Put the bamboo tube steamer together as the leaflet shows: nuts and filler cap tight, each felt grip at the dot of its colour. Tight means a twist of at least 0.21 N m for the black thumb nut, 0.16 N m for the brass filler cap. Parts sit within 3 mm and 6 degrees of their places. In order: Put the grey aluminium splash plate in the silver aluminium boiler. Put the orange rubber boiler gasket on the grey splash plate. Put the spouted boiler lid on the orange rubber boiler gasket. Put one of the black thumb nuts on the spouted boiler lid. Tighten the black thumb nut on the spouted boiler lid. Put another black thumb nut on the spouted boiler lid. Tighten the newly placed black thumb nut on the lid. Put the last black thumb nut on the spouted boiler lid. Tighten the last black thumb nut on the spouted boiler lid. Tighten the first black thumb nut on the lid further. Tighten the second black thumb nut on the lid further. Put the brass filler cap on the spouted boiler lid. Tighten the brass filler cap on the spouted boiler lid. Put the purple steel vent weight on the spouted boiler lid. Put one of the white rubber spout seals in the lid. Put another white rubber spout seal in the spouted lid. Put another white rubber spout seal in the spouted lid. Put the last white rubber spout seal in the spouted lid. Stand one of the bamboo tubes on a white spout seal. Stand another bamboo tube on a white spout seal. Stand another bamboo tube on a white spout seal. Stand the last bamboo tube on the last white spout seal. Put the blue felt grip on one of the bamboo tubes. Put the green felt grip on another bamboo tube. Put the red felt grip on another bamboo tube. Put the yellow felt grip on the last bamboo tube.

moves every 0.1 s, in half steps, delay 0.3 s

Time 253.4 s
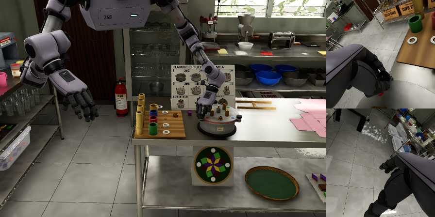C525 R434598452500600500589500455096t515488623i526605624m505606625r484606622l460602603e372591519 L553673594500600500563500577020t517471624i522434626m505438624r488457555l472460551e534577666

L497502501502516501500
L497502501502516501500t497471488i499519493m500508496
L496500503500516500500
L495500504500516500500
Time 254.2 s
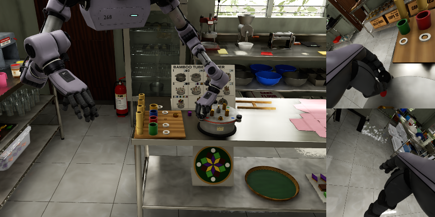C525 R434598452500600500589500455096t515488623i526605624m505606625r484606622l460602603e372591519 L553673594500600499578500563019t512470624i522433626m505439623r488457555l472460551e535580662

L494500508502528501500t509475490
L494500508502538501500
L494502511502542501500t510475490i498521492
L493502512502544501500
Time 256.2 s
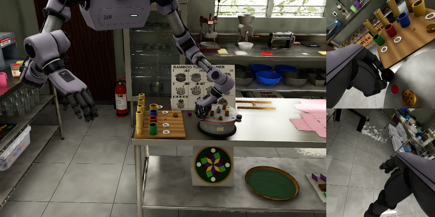C525 R433598452500600500589500455096t515488623i526605624m505606625r484606622l460602603e372591519 L552672591500600497600500508008t514466623i522435626m505451619r488457555l472460551e532591648

L498504521507496499500t500500499i500500499
L497504523507496499500t500501500i500500499m500499500
L499504520504496500500i500500499m500498500
L500504518503494499500t503499500i500500499
L500504518503494499500t503500500i500499500m500496501
L498502517504472502500t503504499i500496500m500490502r500500501l500500501
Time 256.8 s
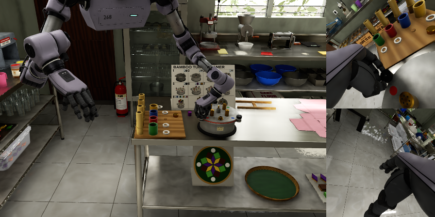C525 R433598452500600500589500455096t515488623i526605624m505606625r484606622l460602603e372591519 L552672592500600499599500510012t511469623i522432626m505452619r488457555l472460551e532590649

L498504517504436502500t503509500i501493500m500482505r500501505l500501504
L498502517502412501500t504513500i501492499m500472506l501503505
L494502515502402501500t502510501i500497500m500472507r500501505l501502506
L498500504500400500500t500504501m500481503r500501505l500501505
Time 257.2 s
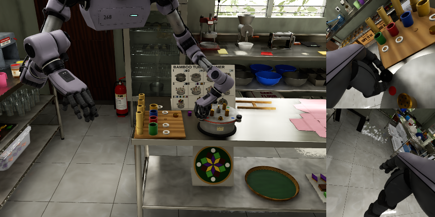C525 R434598452500600500589500455096t515488623i526605624m505606625r484606622l460602603e372591519 L553672592500600499597500525018t513472623i523430626m505448618r488457556l472460551e534586654

L501500498500400500500m500498501r500501505
L497500501498428499500i500501500m500506500r500501504l500500502
L497500501498464499500
L501500498498490499500t500499500
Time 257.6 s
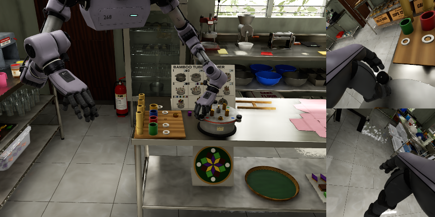C525 R434598452500600500589500455096t515488623i526605624m505606625r484606622l460602603e372591519 L552673595500600501560499580046t516482624i523425626m505418625r489459563l473462558e533576668

hold
Lt500501500i500501500
Lt500497500i500505500m500504500
L500500500498504499500t500496500i499506500m500505500
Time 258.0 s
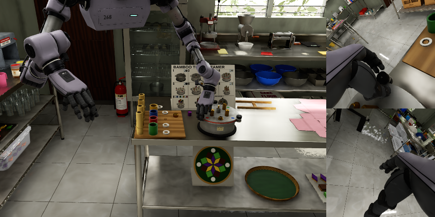C525 R433598452500600500589500455096t515488623i526605624m505606625r484606622l460602603e372591519 L552673594500600500538500592041t515481624i523425626m505425625r489460566l473462559e531575671

L500500500498506499500i499506500m500505500
L500500500500506500500t500496500i499506500m500505500
L500498500500506500500t500496500i499506500m500505500
L500498500500506500500t500496500i499506500m500505500
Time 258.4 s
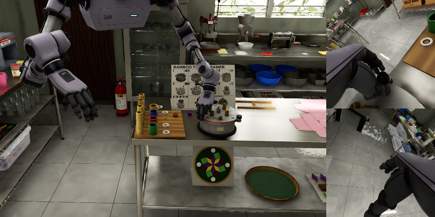C525 R433598452500600500589500455096t515488623i526605624m505606625r484606622l460602603e372591519 L552673595500600500540500592034t515478624i523430626m505429625r489460566l473462559e531575670

L500500500500506500500t500496500i500501499m500505500
L500500500t500501500m500505500
L502500501500504500500t500499500i500503499m500501500
L502500501500506500500t501487497i499510498m500505498r500500499l500500499
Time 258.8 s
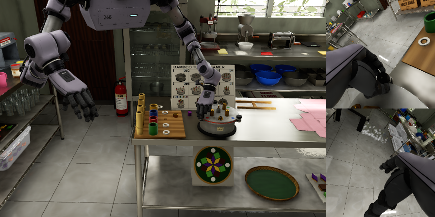C525 R433598452500600500589500455096t515488623i526605624m505606625r484606622l460602603e372591519 L552673594500600499543500590026t515475624i522434626m505434625r489460566l473462559e532575670

L502500501500512500500t502475492i499515496m500509495r500500497l500500497
L501500503500520500500t502477493m500509496
L502500501500526500500i499514496m500509496r500500497
L500500500502528501500m500510496r500500497l500500498
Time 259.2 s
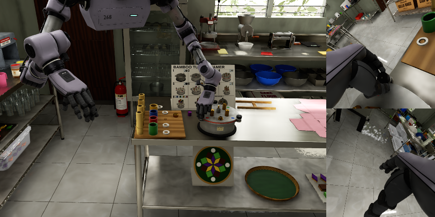C525 R433598452500600500589500455096t515488623i526605624m505606625r484606622l460602603e372591519 L552673594500600499547501588023t515474624i522435626m505437625r489460565l473462559e533575669

L500500500502528501500t501476492i499516495m500511496l500500498
L500500500500528500500t500473490i499518494m500512495r500500497l500500498
L499500502500528500500t499470488i498519493m500512494r500499497l500499498
L499500502500528500500l500499498
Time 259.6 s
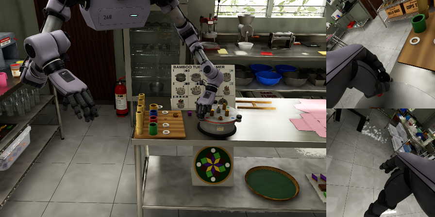C525 R433598452500600500589500455096t515488623i526605624m505606625r484606622l460602603e372591519 L552673594500600500563500578021t518473624i522435626m505438625r489460561l473462556e534577666

L497500501502522501500t497471489r500499497l500499498
L497500501500516500500m500511495r500499498l500499498
L499500502500494500500
hold
